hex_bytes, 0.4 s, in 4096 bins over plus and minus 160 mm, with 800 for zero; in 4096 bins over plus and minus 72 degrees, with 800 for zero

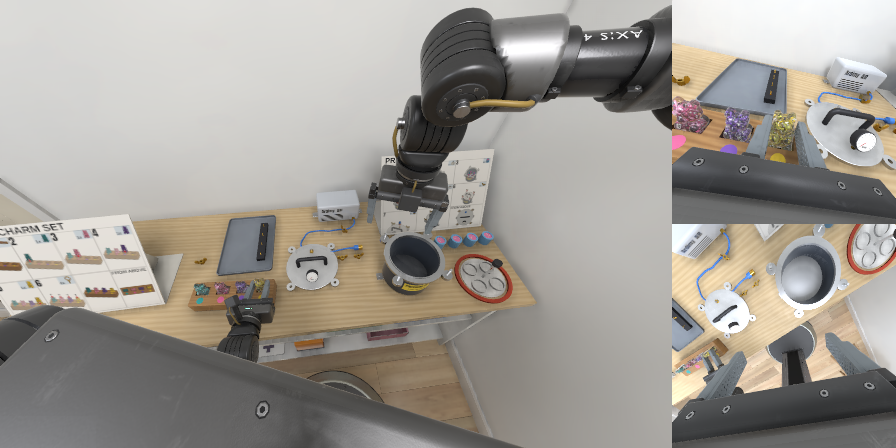R 133 359 308, 0 100 0, 97 0 -25, 110. L -230 640 295, -6 34 94, 100 0 6, 32. Base. Camera 1493, 0 77 64, 100 0 0

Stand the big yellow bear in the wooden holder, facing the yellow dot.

8008008008008008000007987FF829800800800C9A800800800
